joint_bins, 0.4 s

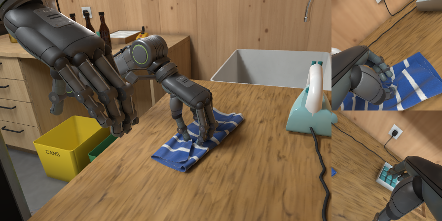R joints 42 8 113 5 -116 13, 680 -202 225, 0 0 -100, 100 0 0, 114, tips 18 -13 147, 25 124 148, 5 125 149, -15 125 145, -33 123 122. L joints 29 -8 89 -3 -73 0, 735 90 24, 10 -5 -99, -98 17 -11, 24, tips 18 -34 148, 28 -77 149, 8 -76 149, -11 -48 79, -25 -47 71. Torso joints 851. Camera 961 -512 410, -40 81 -43, 91 41 -7

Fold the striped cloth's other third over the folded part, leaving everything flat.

128 128 128 128 128 128 255 128 128 128 128 128 128 128 128 128 128 128 128 128 128 128 122 127 135 129 131 126 19 128 123 128 128 134 128 128 133 128 128 128 128 128 128 128 128
